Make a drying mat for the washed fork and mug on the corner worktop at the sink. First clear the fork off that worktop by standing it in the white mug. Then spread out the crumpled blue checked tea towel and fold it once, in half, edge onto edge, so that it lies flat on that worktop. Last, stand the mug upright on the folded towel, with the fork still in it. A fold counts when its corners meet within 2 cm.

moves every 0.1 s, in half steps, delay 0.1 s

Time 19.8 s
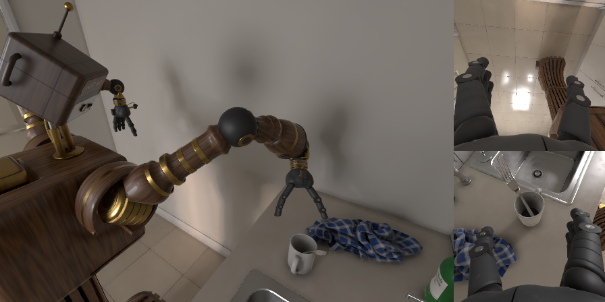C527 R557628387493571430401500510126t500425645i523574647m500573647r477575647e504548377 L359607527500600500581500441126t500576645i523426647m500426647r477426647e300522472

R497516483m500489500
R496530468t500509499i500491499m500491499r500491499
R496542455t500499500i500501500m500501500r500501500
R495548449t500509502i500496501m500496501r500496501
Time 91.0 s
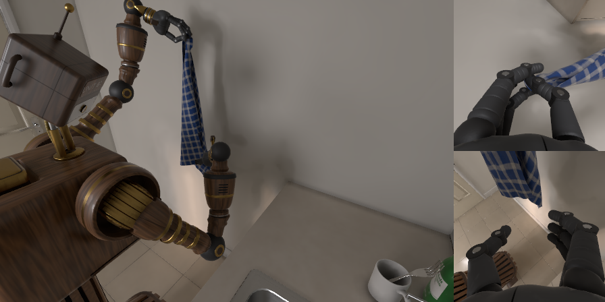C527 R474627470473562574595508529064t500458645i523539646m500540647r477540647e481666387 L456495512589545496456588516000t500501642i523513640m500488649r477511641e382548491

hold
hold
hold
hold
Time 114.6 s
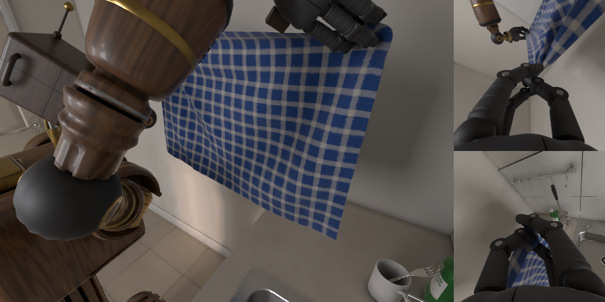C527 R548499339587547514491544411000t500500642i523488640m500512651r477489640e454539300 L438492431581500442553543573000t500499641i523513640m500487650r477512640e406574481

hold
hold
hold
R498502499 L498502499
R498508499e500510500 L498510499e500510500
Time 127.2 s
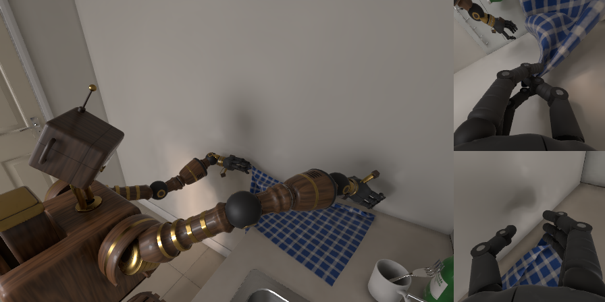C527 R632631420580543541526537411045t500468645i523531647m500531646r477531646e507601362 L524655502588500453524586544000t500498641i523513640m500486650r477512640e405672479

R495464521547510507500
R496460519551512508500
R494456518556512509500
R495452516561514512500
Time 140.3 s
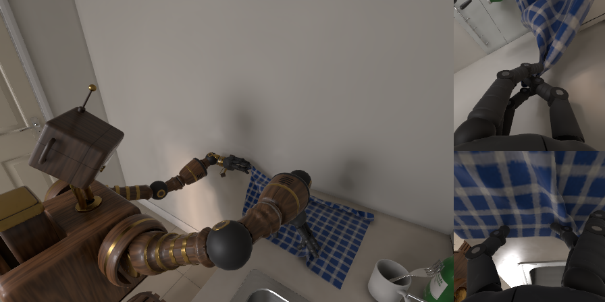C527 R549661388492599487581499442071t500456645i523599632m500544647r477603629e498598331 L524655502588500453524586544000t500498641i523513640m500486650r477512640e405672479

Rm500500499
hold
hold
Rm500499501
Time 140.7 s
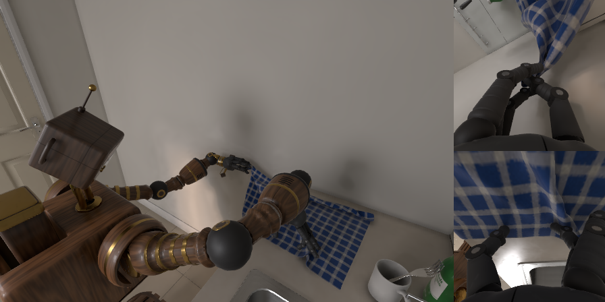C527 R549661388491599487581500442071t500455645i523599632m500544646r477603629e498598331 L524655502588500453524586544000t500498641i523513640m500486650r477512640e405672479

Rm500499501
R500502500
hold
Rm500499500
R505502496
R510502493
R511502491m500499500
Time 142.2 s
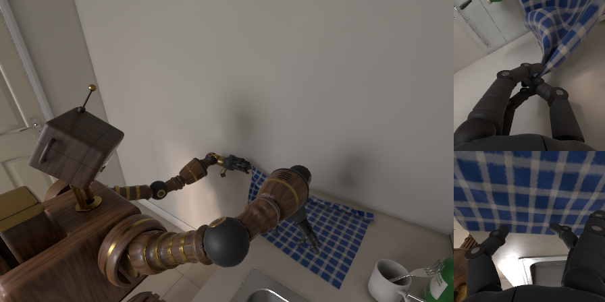C527 R546656390492599488581499442070t500455645i523599632m500543646r477603629e495593332 L524655502588500453524586544000t500498641i523513640m500486650r477512640e405672479

R444498536
R457500528502500501500
R473500517
R487500508
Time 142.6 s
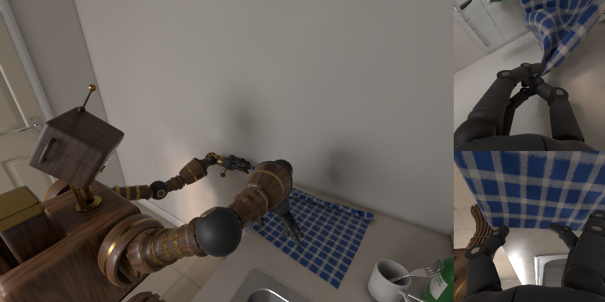C527 R535655397493599488581499441070t500455645i523599632m500543646r477603629e491589333 L524655502588500453524586544000t500498641i523513640m500486650r477512640e405672479

hold
hold
hold
hold
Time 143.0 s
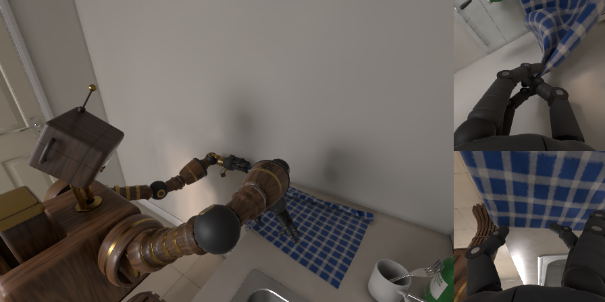C527 R534655398492599488581499441070t500455645i523599632m500543646r477603629e491589334 L524655502588500453524586544000t500498641i523513640m500486650r477512640e405672479

hold
hold
hold
hold
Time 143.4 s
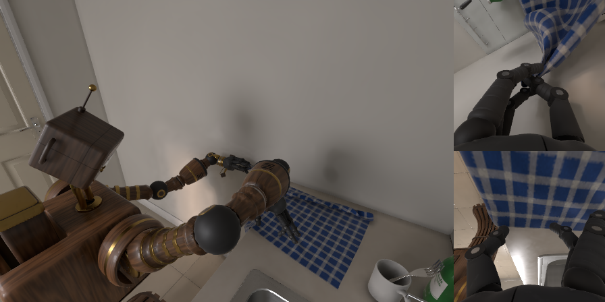C527 R534655398492599488581499441070t500455645i523599632m500543646r477603629e491589333 L524655502588500453524586544000t500498641i523513640m500486650r477512640e405672479

hold
hold
hold
R490502510502504501500
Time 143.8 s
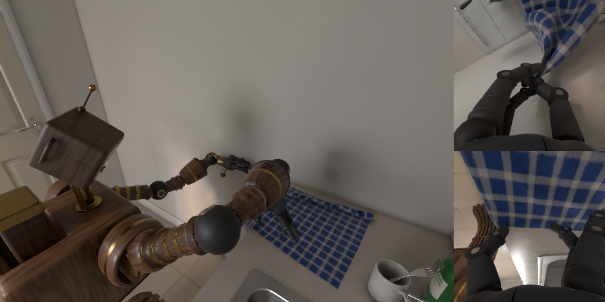C527 R534655398492599488581499441070t500455645i523599632m500543646r477603629e491589333 L524655502588500453524586544000t500498641i523513640m500486650r477512640e405672479

R478504523503510502500
R466508540504514505500
R459510549504518505500
R465510541504516505500
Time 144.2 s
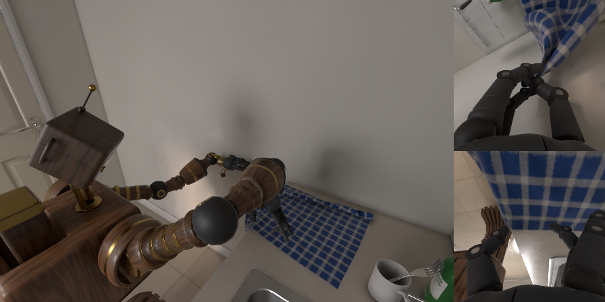C527 R528657406488599492574503433070t500455645i523599632m500543646r477603629e489584339 L524655502588500453524586544000t500498641i523513640m500486650r477512640e405672479

R474506528505512504500
R486510512
R496514502
R500512500
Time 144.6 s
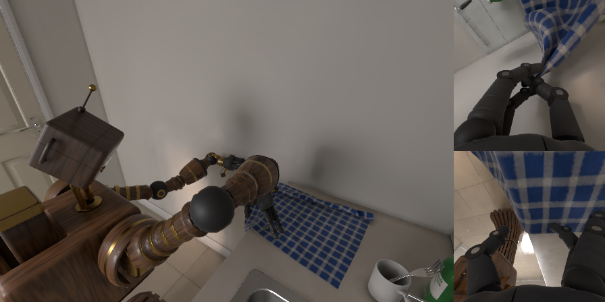C527 R524660410486599494570505429070t500455645i523599632m500543646r477603629e489582341 L524655502588500453524586544000t500498641i523513640m500486650r477512640e405672479

hold
R504502495500498500500
R507502490
R516502482500496500500
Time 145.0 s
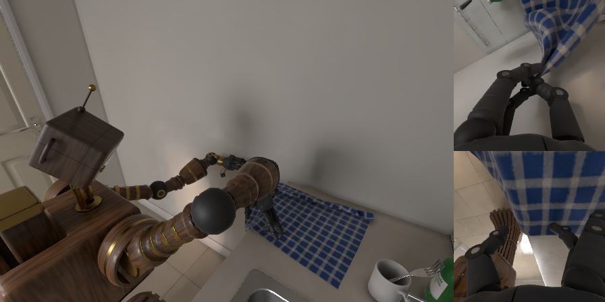C527 R525660409487599494571505430068t500455645i523599632m500541646r477603629e490583341 L524655502588500453524586544000t500498641i523513640m500486650r477512640e405672479

R522502474500494500500m500503501
R526502472502492501500
R525502469502492501500m500504501
R525502469500492500500m500506501
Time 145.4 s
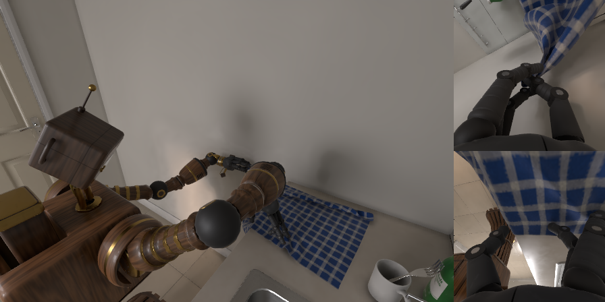C527 R530660403487599494575506434067t500455645i523599632m500539646r477603629e493589335 L524655502588500453524586544000t500498641i523513640m500486650r477512640e405672480

R526502472499492502500
R518502479499494502500m500507501
R511502485m500507501
R506502492m500508501
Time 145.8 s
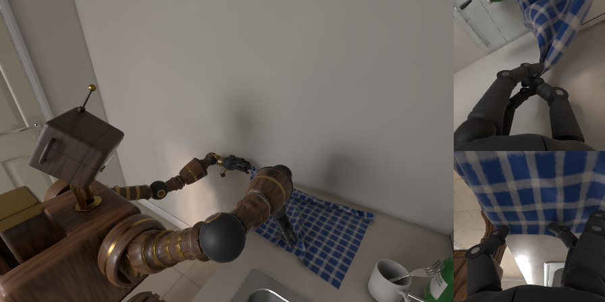C527 R534660398487599493577506437069t500455645i523599632m500541647r477603629e494593331 L524655502588500453524586544000t500498641i523513640m500486650r477512640e405672480

hold
Rm500507500
Rm500507500
R501504498
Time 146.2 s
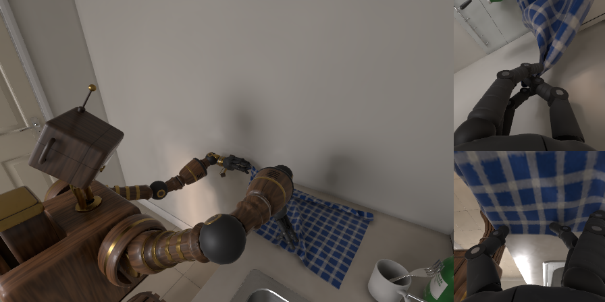C527 R534660398487599493577505437071t500455645i523599632m500543647r477603629e494593331 L524655502588500453524586544000t500498641i523513640m500486650r477512640e405672479

hold
hold
Rm500505500
hold
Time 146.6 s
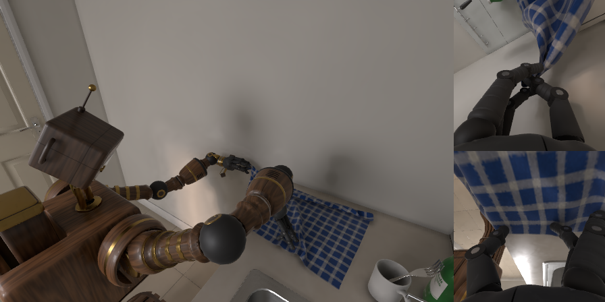C527 R534660398487599493577505437071t500455645i523599632m500544647r477603629e494593331 L524655502588500453524586544000t500498641i523513640m500486650r477512640e405672479

hold
hold
hold
hold
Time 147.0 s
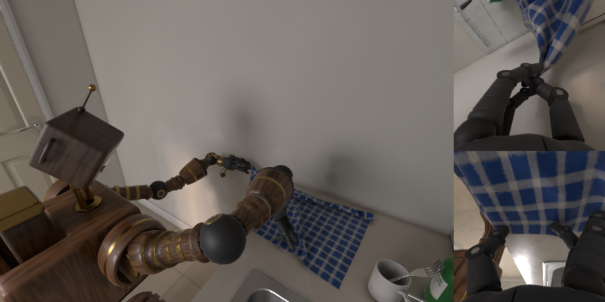C527 R534660398487599493577505437071t500455645i523599632m500544647r477603629e494593331 L524655502588500453524586544000t500498641i523513640m500486650r477512640e405672479

hold
Rm500504500
Rt500498500m500507500
R499502502m500508500
R496502502t500496500m500510500
R495502504t500496500m500511499
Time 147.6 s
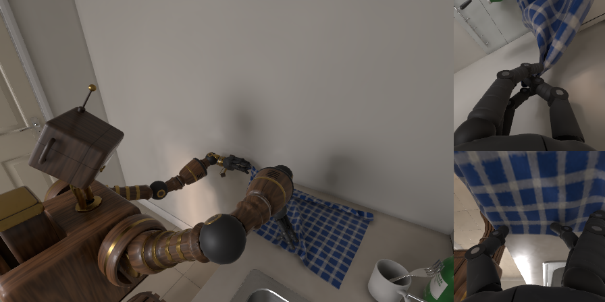C527 R534660398487599493577505437074t500454645i523599632m500545647r477603629e494593332 L524655502588500453524586544000t500498641i523513640m500486650r477512640e405672479

R496502505500500500500m500510499
R499504502496502495500m500509499
R498506499493502492500m500506500
R497502500496502495500m500503500
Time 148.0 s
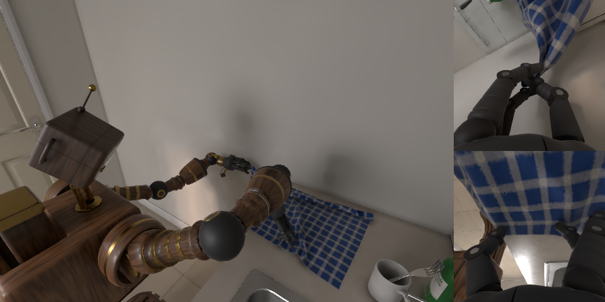C527 R533661399490599491577502436085t500451645i523599632m500554646r477603629e493591333 L524655502588500453524586544000t500498641i523513640m500486650r477512640e405672479

R500500500t500501500i500504497m500500501
Rt500505500i500503498m500490501r500498502
Rt500512499i500499500m500479500r500494505
Rt500519498i500495504m500468497
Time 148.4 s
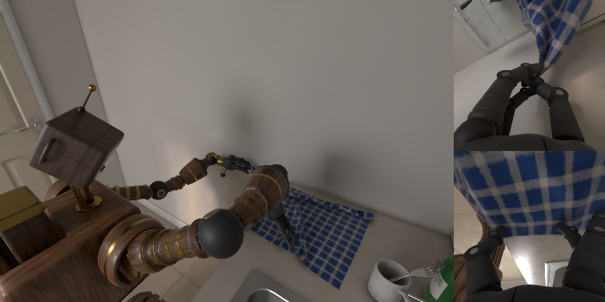C527 R533661399491599490577500436081t500453645i523601630m500552646r477602629e493591333 L524655502588500453524586544000t500498641i523513640m500486650r477512640e405672479

Rt500519498i500493506m500469496r500494505
Ri500494504m500484498r500494505
Rt500513499i500496503m500491499r500494505
Ri500497502m500498501r500493505
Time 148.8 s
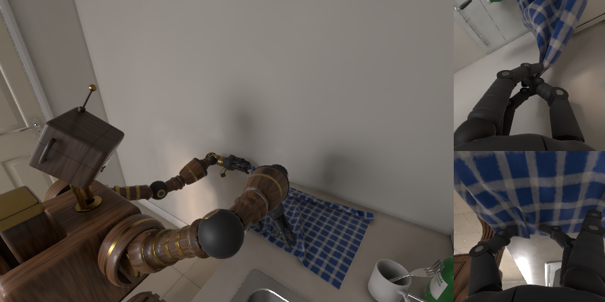C527 R533661399491599490577500436033t500470643i523592638m500522644r477595635e493591333 L524655502588500453524586544000t500498641i523513640m500486650r477512640e405672479

Rt500507500i500495503m500500501r500493504
Ri500499501r500497502
Rt500502501i500501499m500502501r500498501
Rm500502501
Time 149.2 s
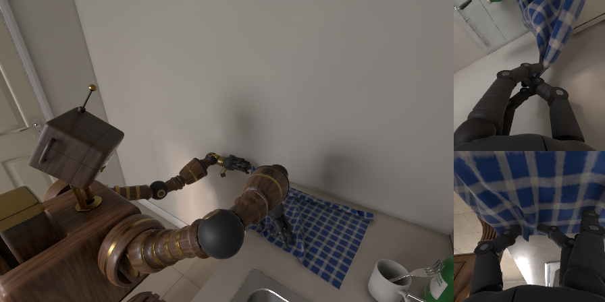C527 R533661399491599490577500436025t500478643i523589640m500521645r477589640e493591333 L524655502588500453524586544000t500498641i523513640m500486650r477512640e405672479

Ri500505496m500502501r500502498
Ri500504497m500502501r500505496
Ri500505497r500507495
Ri500504497r500507495
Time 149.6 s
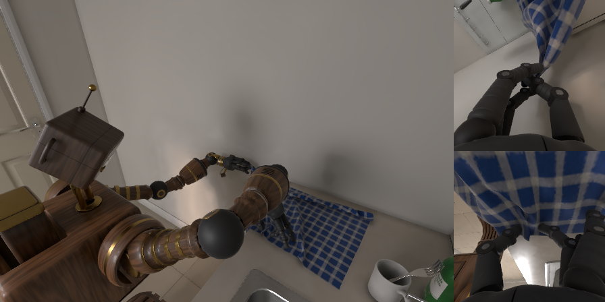C527 R533661399491599490576500436027t500478644i523594636m500523646r477592637e493591333 L524655502588500453524586544000t500498641i523513640m500486650r477512640e405672479

Ri500504497r500506496
Ri500503497
Ri500503497r500503498
Rt500501500m500499500
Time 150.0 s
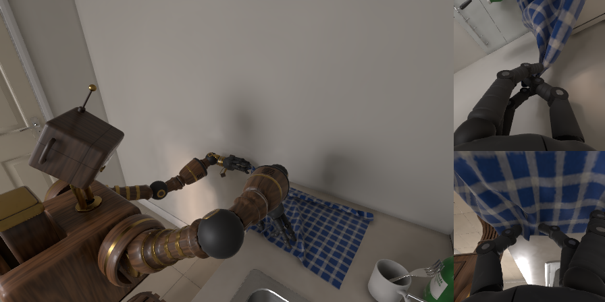C527 R533661399491599490576500436027t500478644i523597633m500523646r477598633e493591333 L524655502588500453524586544000t500498641i523513640m500486650r477512640e405672479

R500502500t500504499i500499501m500494499r500499501
Rt500508498i500495504m500490497r500494505
R500504500t500511497i500494505m500485495
Rt500512497i500493505m500485495r500494505
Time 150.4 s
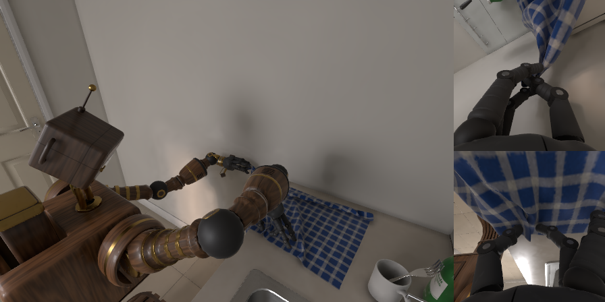C527 R533661399491599490577500436013t500483643i523595635m500514643r477595636e493591333 L524655502588500453524586544000t500498641i523513640m500486650r477512640e405672479

Rt500508498i500493504m500492498r500495504
Rt500508499i500493504m500493499
Rt500507499i500493504m500494499r500497502
R498502499t500509497i500493504m500490496
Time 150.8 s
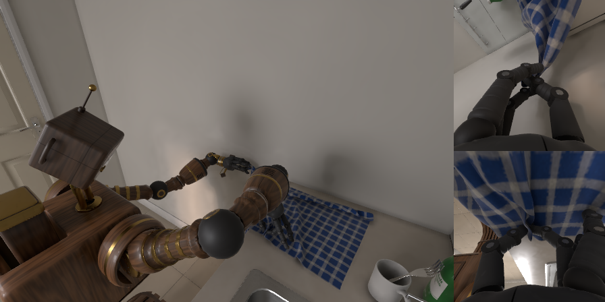C527 R533661399491599490576500436001t500489642i523587640m500508642r477589640e493591333 L524655502588500453524586544000t500498641i523513640m500486650r477512640e405672479

Rt500512495i500493504m500486494
Rt500514494i500493503m500483492
Rt500516493m500480490
Ri500495502
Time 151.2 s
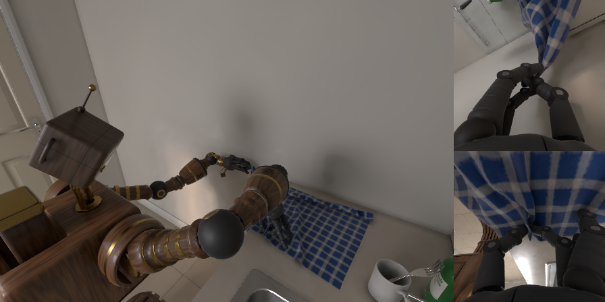C527 R533661399491599490576500436000t500490643i523581643m500508642r477587641e493591333 L524655502588500453524586544000t500498641i523513640m500486650r477512640e405672479

Rt500517492m500479489
R501504498
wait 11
R500494500
R502480501
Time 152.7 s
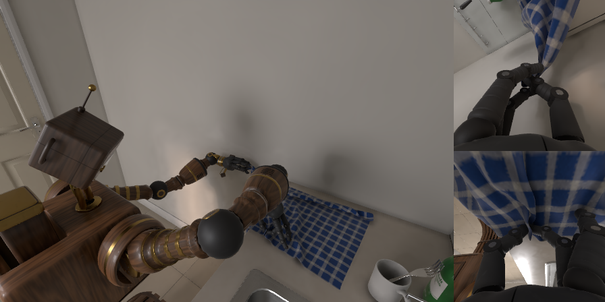C527 R533661399492599490576500436000t500490643i523579644m500508643r477587641e493591333 L524655502588500453524586544000t500498641i523513640m500486650r477512640e405672479

R502458504
R501440506t500512495i500499501m500485494r500501499
R502432504t500506498i500499501m500494498
R502436504m500493498
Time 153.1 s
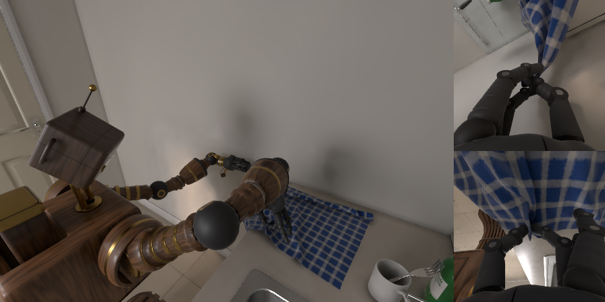C527 R534651400491599490577500436000t500490643i523578645m500508643r477586642e489584337 L524655502588500453524586544000t500498641i523513640m500486650r477512640e405672479

R503452502t500507497
R503470502
Rm500492497r500505497
R498496499i500501500
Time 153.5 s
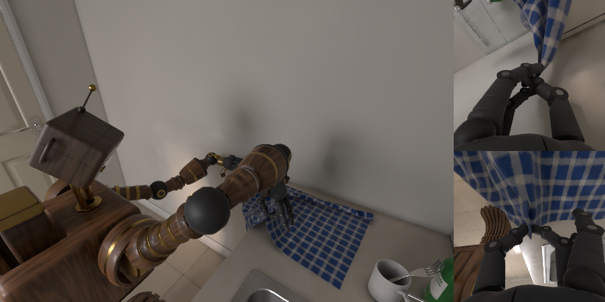C527 R534641401491599490577500436001t500490644i523577646m500508644r477584643e486580340 L524655502588500453524586544000t500498641i523513640m500486650r477512640e405672479

hold
R500500500
hold
hold
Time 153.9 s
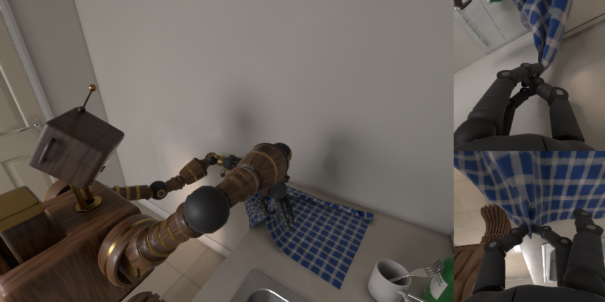C527 R534642401491599490577500436000t500490644i523578645m500508644r477588640e486580340 L524655502588500453524586544000t500498641i523513640m500486650r477512640e405672479

hold
hold
hold
hold
